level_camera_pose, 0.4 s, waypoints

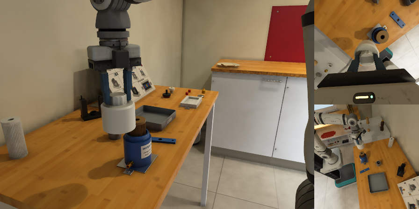R -96 164 522, 0 100 0, 85 0 52, 42. Camera 395, 0 33 94, 100 0 0
R476541381500600500585500552042

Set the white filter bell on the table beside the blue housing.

R471559369500600500585500552033
